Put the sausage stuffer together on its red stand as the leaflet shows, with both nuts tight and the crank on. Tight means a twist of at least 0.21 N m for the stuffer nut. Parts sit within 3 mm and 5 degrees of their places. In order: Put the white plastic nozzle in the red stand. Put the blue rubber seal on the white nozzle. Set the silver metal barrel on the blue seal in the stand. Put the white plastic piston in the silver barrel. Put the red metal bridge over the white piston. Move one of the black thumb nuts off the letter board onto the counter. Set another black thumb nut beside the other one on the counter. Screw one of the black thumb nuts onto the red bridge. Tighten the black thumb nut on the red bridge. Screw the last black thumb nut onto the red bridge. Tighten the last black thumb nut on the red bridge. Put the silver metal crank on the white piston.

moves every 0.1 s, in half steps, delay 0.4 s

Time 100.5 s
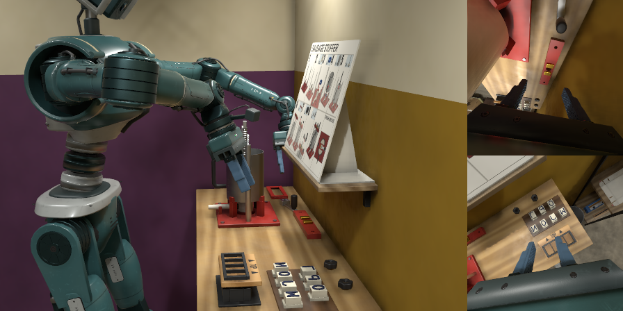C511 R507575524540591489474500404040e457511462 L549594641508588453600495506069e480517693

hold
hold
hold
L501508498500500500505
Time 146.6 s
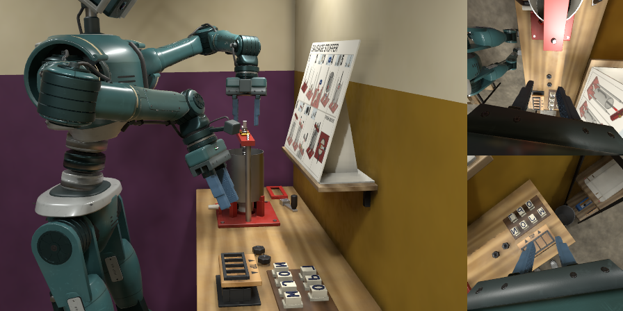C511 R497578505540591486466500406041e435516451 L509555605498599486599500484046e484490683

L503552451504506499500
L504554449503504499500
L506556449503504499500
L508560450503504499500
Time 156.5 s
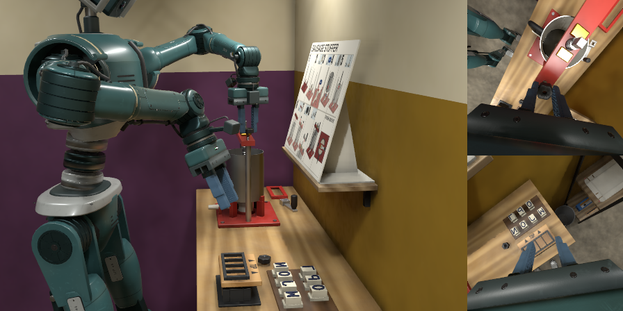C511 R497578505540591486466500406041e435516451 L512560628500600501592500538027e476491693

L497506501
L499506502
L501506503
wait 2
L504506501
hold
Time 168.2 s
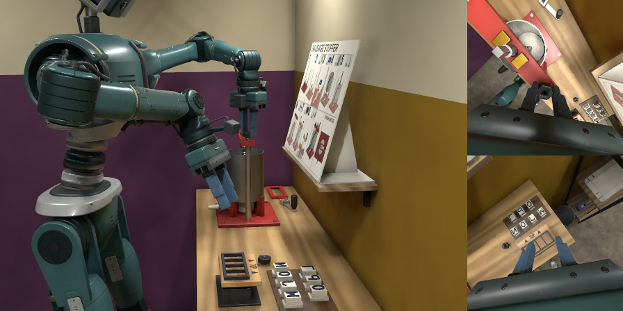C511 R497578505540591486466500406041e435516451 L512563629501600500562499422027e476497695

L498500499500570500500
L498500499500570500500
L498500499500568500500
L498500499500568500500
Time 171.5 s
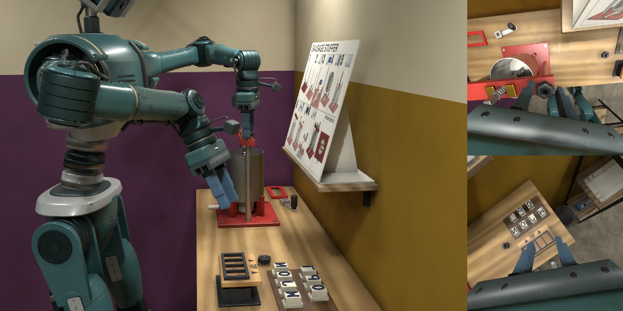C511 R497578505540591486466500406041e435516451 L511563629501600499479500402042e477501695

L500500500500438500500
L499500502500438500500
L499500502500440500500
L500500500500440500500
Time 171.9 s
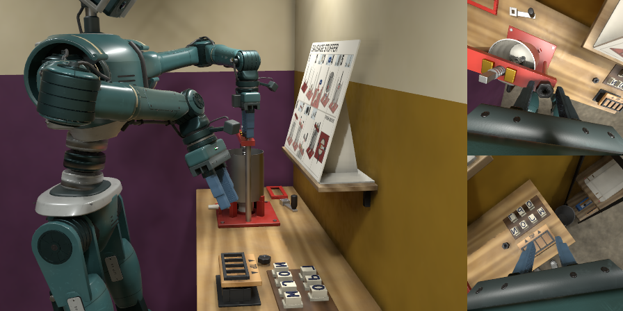C511 R497578505540591486466500406041e435516451 L511563629501600500525500403042e477502695

L501500498500440500500
L501500498500440500500
L498500499498440499500
L498500499498438499500
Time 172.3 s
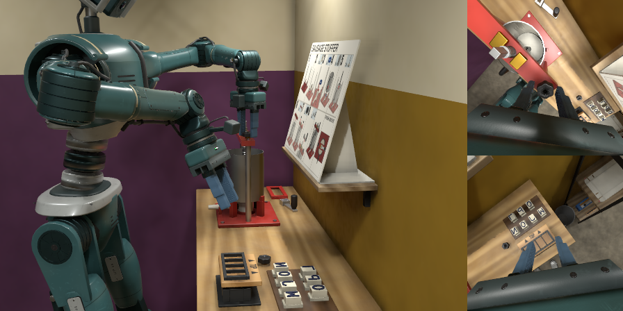C511 R497578505540591486466500406041e435516451 L511563629501600501566500425042e477502695

L500500500500438500500
L502500501500440500500
L502500501500440500500
L500500500500438500500
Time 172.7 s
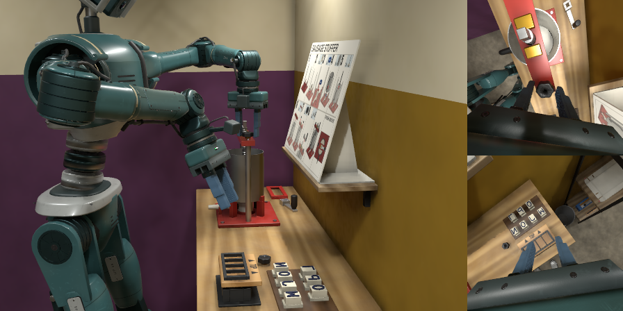C511 R497578505540591486466500406041e435516451 L511563628501600500595499468042e477502695

L500500500500440500500
L500500500500440500500
L500500500500440500500
L497500501500440500500
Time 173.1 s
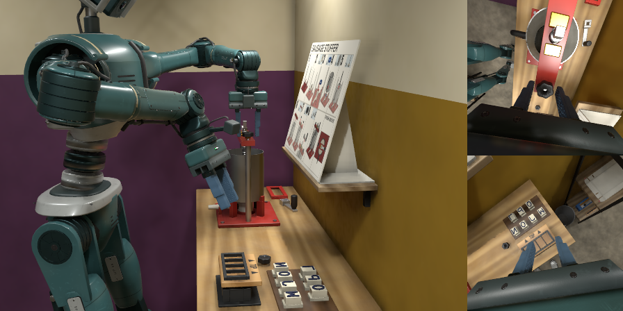C511 R497578505540591486466500406041e435516451 L512563628500600501599500514042e477502695

L497500501500438500500
L500500500500446500500
L501500498500470500500
hold
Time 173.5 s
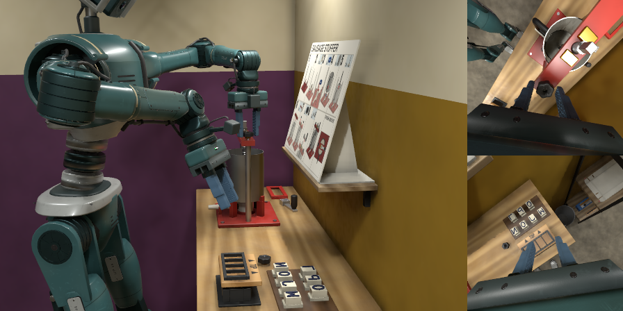C511 R497578505540591486466500406041e435516451 L512563628500600501586500552042e477502695

L500500500
hold
L502500501
hold
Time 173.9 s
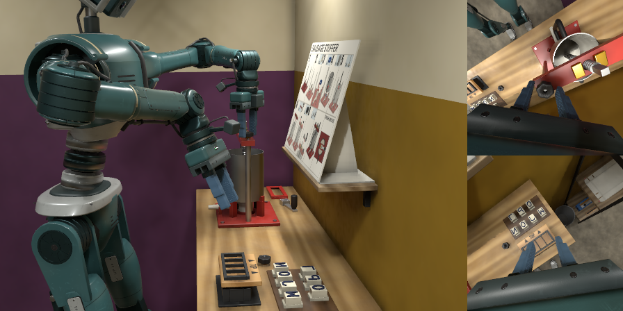C511 R497578505540591486466500406041e435516451 L512563628500600501561500579042e477503695

hold
L500500500500500500497
hold
L500500500500500500497
hold
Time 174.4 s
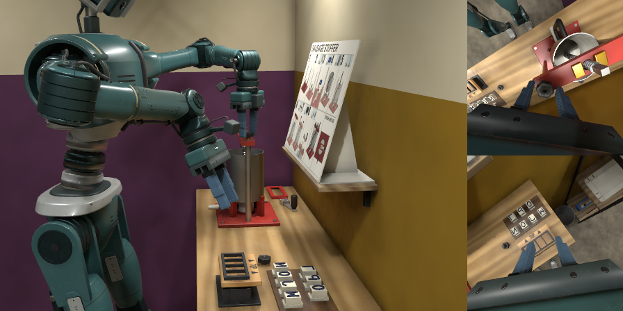C511 R497578505540591486466500406041e435516451 L512563628500600501561500579042e477503695

L500500500500500500497
hold
L500500500500500500497
hold
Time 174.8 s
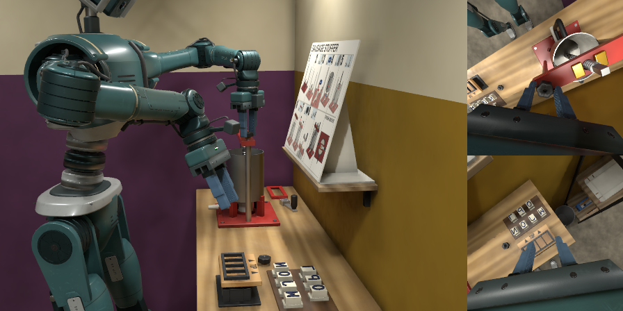C511 R497578505540591486466500406041e435516451 L512563628500600501561500579036e477503695

L500500500500500500497
hold
L500500500500500500497
hold
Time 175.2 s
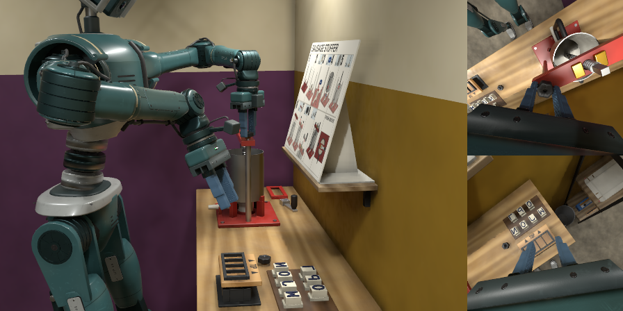C511 R497578505540591486466500406041e435516451 L512563628500600501561500579030e477503695

hold
L500500500500500500497
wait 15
L500500500500510500500
L500500500500540500500
L500500500500566500500
L500500500500576500500
L500500500500578500500
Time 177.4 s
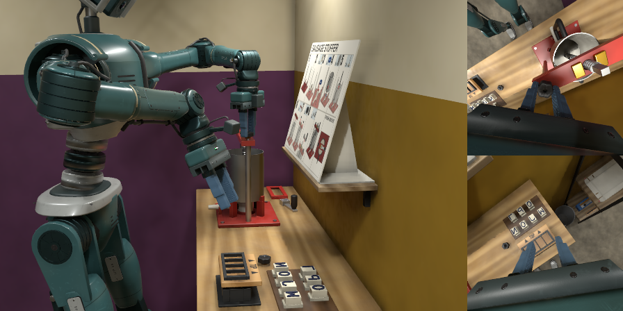C511 R497578505540591486466500406041e435516451 L512563628500600501561500579028e477503695

L500500500500580500500
L500500500500580500500
L500500500500578500500
L500500500500578500500
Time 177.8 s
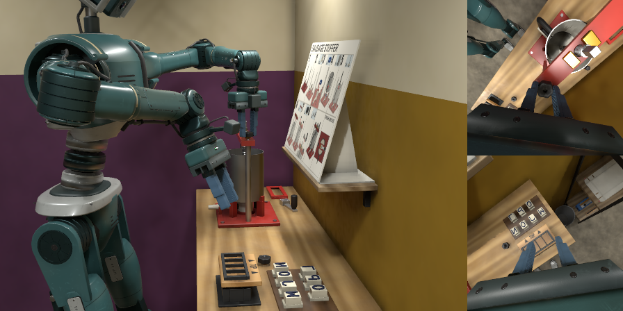C511 R497578505540591486466500406041e435516451 L512563628500600501591500540028e477504695

L500500500500578500500
L500500500500580500500
L500500500500580500500
L500500500500578500500
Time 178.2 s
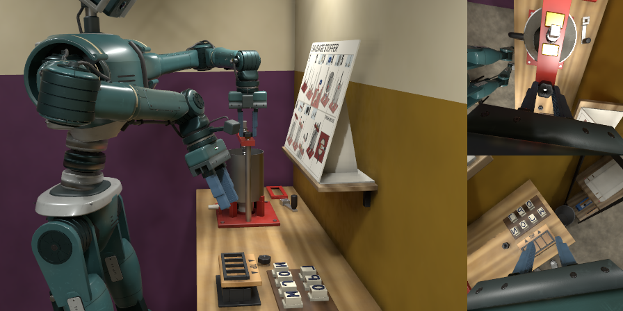C511 R497578505540591486466500406041e435516451 L511563628500600500599500489028e477505695

L500500500500578500500
L500500500500578500500
L500500500500578500500
L500500500500578500500
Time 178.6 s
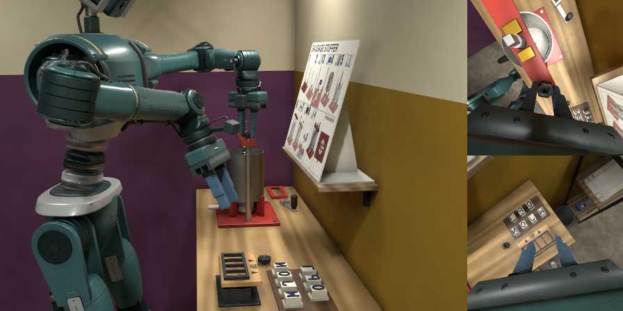C511 R497578505540591486466500406041e435516451 L511563628501600500571500429028e477507696

L500500500500580500500
L500500500500580500500
L500500500500578500500
L500500500500578500500
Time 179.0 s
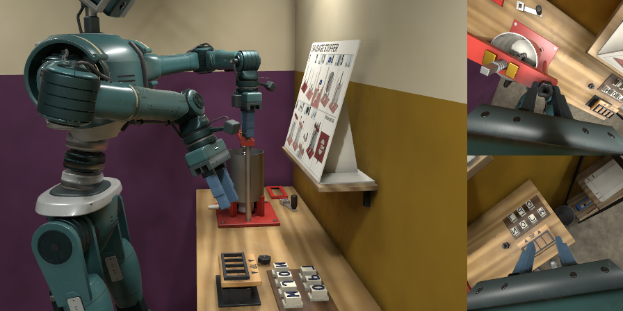C511 R497578505540591486466500406041e435516451 L511563629501600500526500404028e478507696

L500500500500568500500
L500500500500538500500
L500500500500512500500
hold
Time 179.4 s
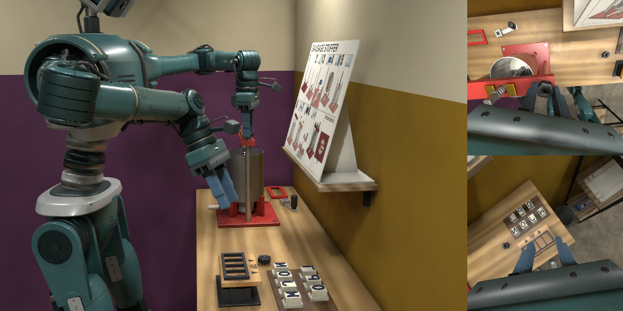C511 R497578505540591486466500406041e435516451 L511563629500600500460500408028e478509696

hold
L500500500500500500515
hold
hold
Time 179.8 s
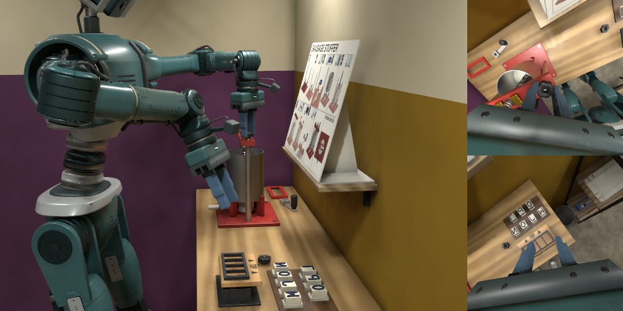C511 R497578505540591486466500406041e435516451 L511563629500600499439500421028e478509696

hold
hold
hold
hold
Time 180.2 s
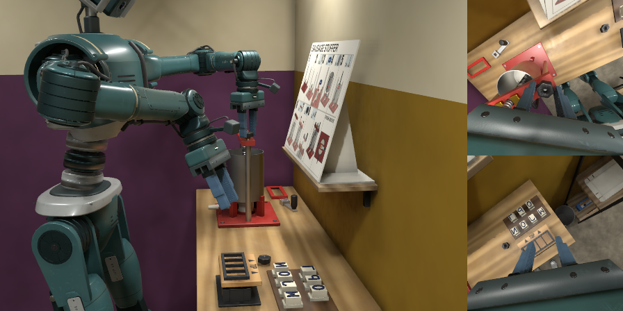C511 R497578505540591486466500406041e435516451 L511563629500600499439500421041e478509696

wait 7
L500500500500492500500
L500500500500470500500
L500500500500448500500
L500500500500440500500
L500500500500438500500
L500500500500438500500
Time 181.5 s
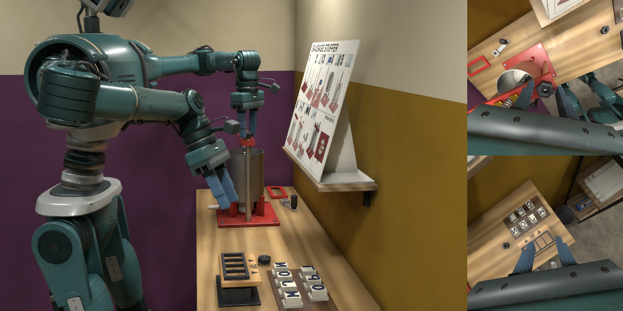C511 R497578505540591486466500406041e435516451 L511563629500600499447500415043e478509696

L500500500500440500500
L500500500500440500500
L500500500500440500500
L502500501500438500500
